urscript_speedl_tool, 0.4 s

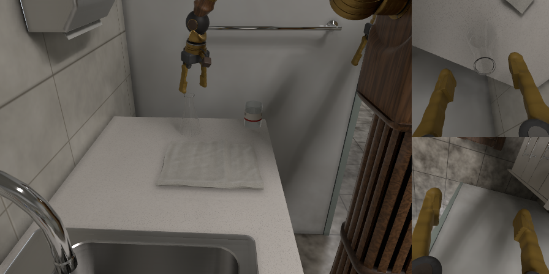R 554 280 1044, 0 100 -1, -100 0 6, 100. L -45 354 1034, -9 99 10, -75 0 -66, 75. Camera 538, 0 47 88, 100 1 0

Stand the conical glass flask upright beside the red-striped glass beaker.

speedl(in_tool([0.000, 0.000, 0.000, 0.00, 0.00, 0.00]), a=5) # right
rq_move(0) # right
speedl(in_tool([-0.017, 0.002, 0.048, 0.00, 0.00, 0.00]), a=5) # left
rq_move(63) # left
